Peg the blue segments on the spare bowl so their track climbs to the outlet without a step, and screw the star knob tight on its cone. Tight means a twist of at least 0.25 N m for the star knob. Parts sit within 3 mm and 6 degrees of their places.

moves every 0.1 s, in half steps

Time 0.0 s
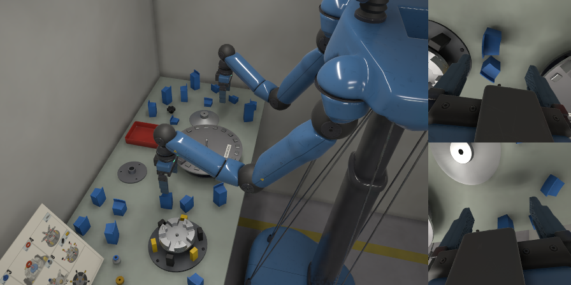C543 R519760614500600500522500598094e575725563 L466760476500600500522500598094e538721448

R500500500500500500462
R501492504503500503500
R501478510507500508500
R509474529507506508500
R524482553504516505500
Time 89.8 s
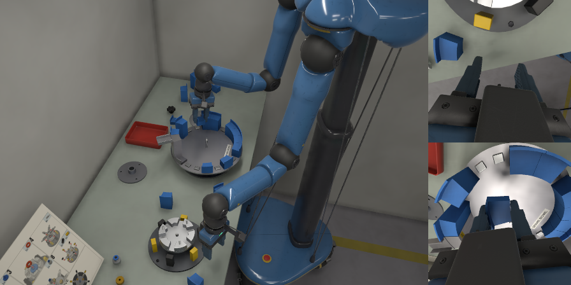C543 R491747551492600497595508529035e565716584 L508770412500600500562500578056e566714468

hold
hold
R499500480500494500500 L491500488
R496502454502486500500 L480502471
R492502424504470498500 L465506448500502500500
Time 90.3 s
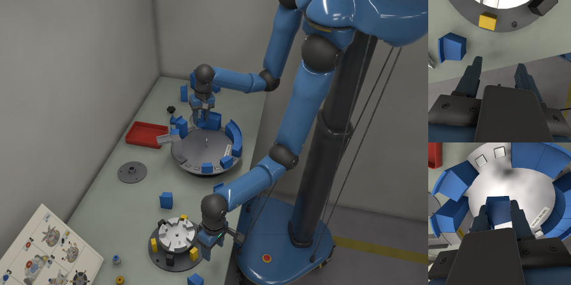C543 R491747547492600497594508534035e563716583 L506770410500600500562500578056e563714465

R491504400504452498500 L452508430500504500500
R491504394504440496500 L452506428500506500500
R493504398504436496500 L459504436
R495504400504434496500 L472502455
R495506400502434496500 L485498477
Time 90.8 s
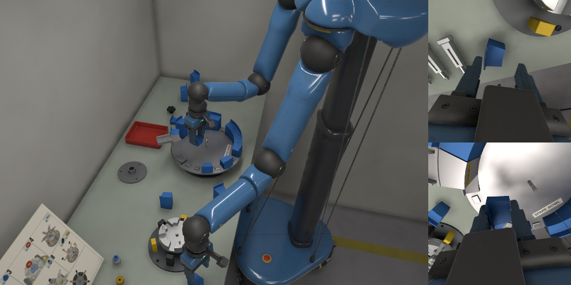C543 R489749519497600500562502578035e551711569 L495772393500600501565499576056e550705450

R493514398500440496500 L493496490
R493528400500448496500
R494548414500466498500 L500500500
R495562436500486500500
R498556464 L500500500500502500500
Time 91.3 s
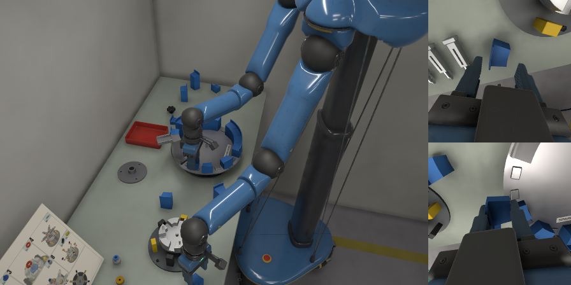C543 R487759495501600501527499596035e542702553 L494772391500600500565500576056e549705449

R499538488
R500518500
R500506502498500500500
hold
hold
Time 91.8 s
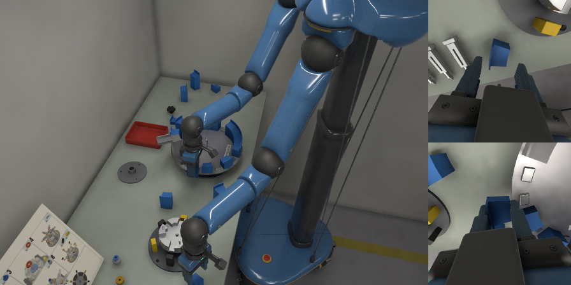C543 R487765493500600500527500596035e541701552 L494772392500600500565500576056e549704449

hold
hold
R502498502
hold
hold
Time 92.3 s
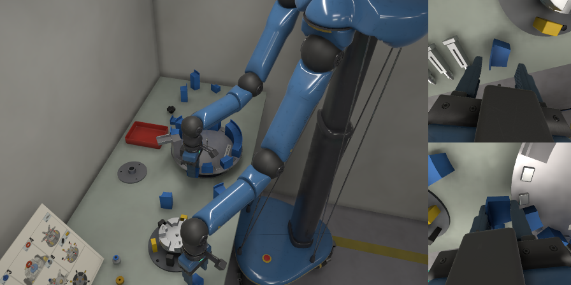C543 R487765493501600500527500596035e541701552 L494772391500600500565500576056e549704449

hold
hold
R503500516 L500528500
R508502530 L500552500
R510504536 L500550500
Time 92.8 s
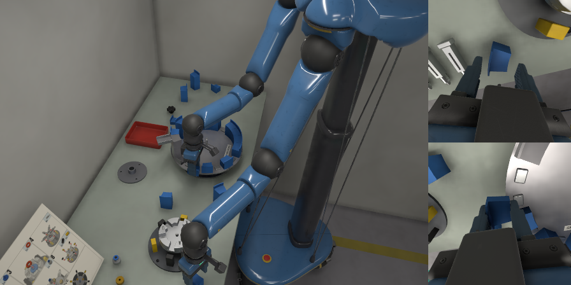C543 R488765496500600500527500596035e543703555 L494778391500600500565499576056e548704448

R510502538 L500536500498498500460
R508502532 L502520502500498500460
R507502522 L500506502500500502460
R505506514 L500500500
R502510508 L502500500500500500460
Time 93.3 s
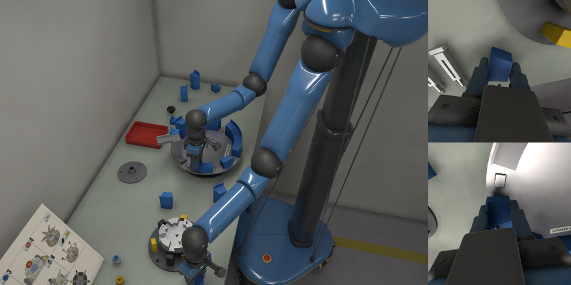C543 R490766504500600500527500596035e546707560 L494783392500600500565500576036e547703447

R500512502 L500500500500500500490
R500514500 L500498500500500500490
R500512500 L500498500500500500490
R500510500
L500500500
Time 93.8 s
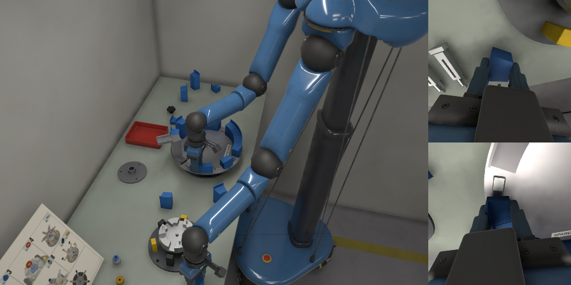C543 R490769504500600500527500596035e546707560 L494783391500600500565500576035e547703447

hold
hold
hold
hold
hold
hold
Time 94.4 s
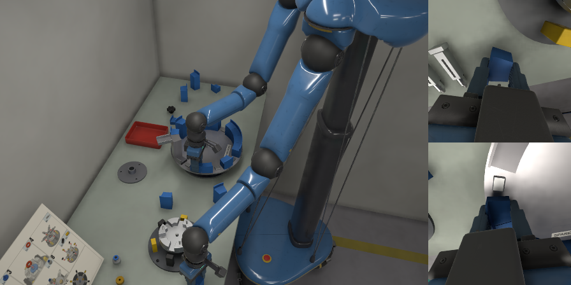C543 R490769504500600500527500596035e546707560 L494783391500600500565500576035e547703447

R500504500500500500521 L500482500
R500500500 L500462502
L502436506
L505412512
L511404527500496498500
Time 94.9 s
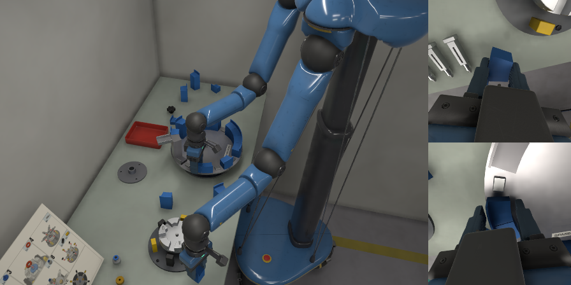C543 R490769504500600500527500596056e546707560 L495767393499600499565501576035e550706451

R500494502 L520410545500492498500
R500474502 L529428565502484500500
R500450506 L538448580502474500500
R493420520 L543474590502466498500
R486400539498496502500 L543492596502462498500
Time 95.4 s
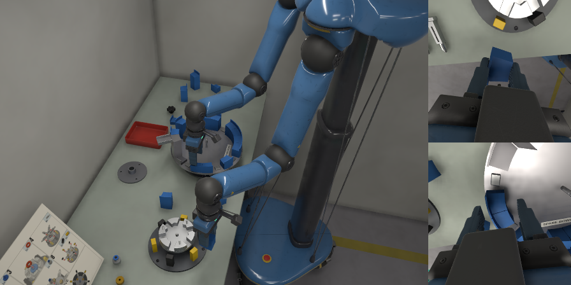C543 R489755507500600500527500596056e547707561 L504752413500600499546501589035e560713464

R477408565496482504500 L543502596502458500500
R469430592496466506500 L543504596502454500500
R464460608498454506500 L541506594502450500500
R462484614502446506500 L541506592500450500500
R462496612506440506500 L541506592500450500500
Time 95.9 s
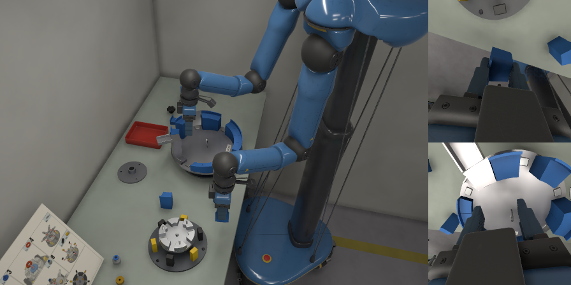C543 R480742534495600496488503599056e548710572 L516753439500600499502501600035e578717480

R464500610506434504500 L541508590502448500500
R464502608506432502500 L541508588502448500500
R464502608508432504500 L541506588502448500500
R464502610508432504500 L541506590502448500500
R464502610508432502500 L541506592502450500500
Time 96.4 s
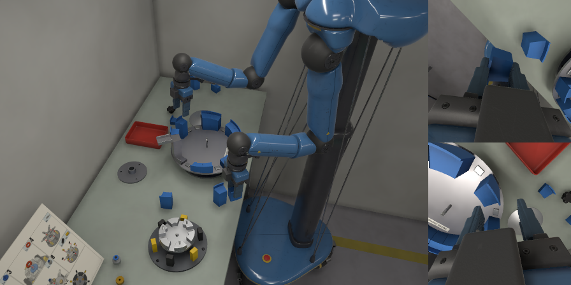C543 R470742563494600498431497572056e546711581 L527755464500600499454501589035e599715489

R462502612506434500500 L541506594502452500500
R462506612506440500500 L541508594502454500500
R464526610506446498500 L541508594502458500500
R465548604506454496500 L539508596502464500500
R472578586504468494500 L533510600502468500500
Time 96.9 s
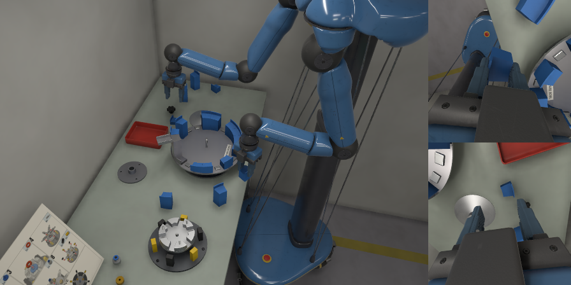C543 R460750593498600500404498529056e540709590 L538757490500600499423501564035e615710477

R479600563502480494500 L521512601502474500500
R488610537 L503514592502484500500
R493606518 L486516579
R498582508 L479512555
R500550502 L482508531502500500500
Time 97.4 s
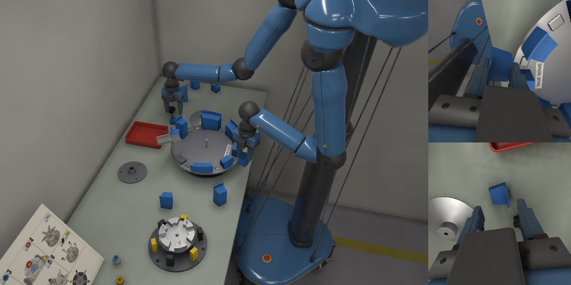C543 R458776600501600500403501523056e537708593 L537760510500600499417500556035e604712467

R502524498 L489504513
R502506498
L500500500
hold
R500506500 L498500502
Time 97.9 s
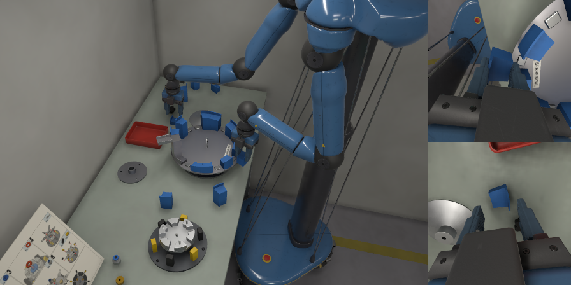C543 R458777600500600500403500523056e537708593 L536760511500600500417500556035e602713468

R498528500 L485500511
R498548500 L473500519
R500548500 L467502522
R500538500500500500460 L469502520
R500520500500500500460 L475502517
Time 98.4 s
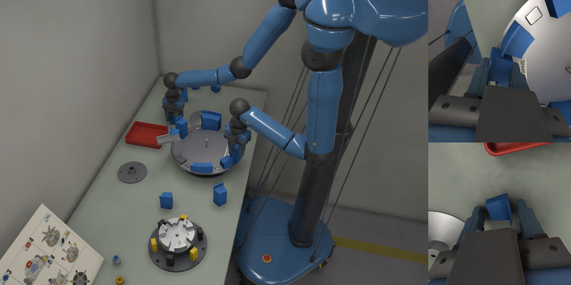C543 R458788600500600500403500523056e534707593 L529761516500600500417500556035e595715472

R500504498500500500460 L483502513
L490504507
R502498500500500500460 L494508502
L498512502
L500514500
